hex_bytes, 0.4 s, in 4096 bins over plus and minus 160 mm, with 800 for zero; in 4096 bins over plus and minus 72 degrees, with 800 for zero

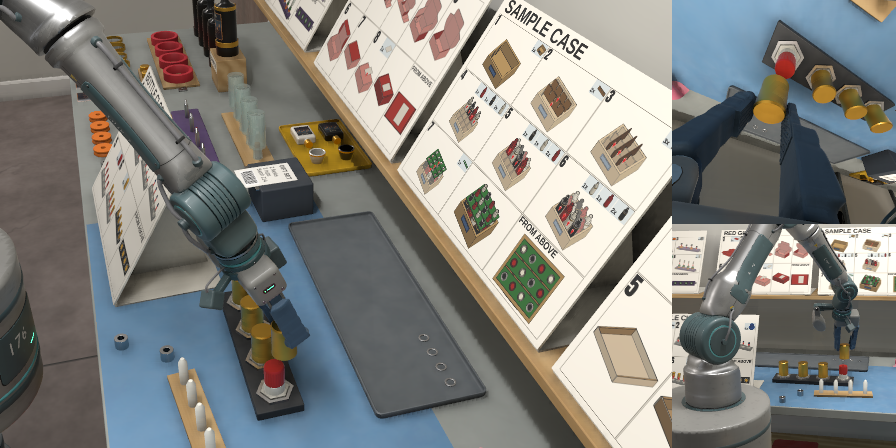R -63 743 893, 33 92 20, -52 0 86, 36. Base. Camera 881, 1 54 84, 100 -2 0

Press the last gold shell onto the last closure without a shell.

8BF83788581E7FE844B5C800800800
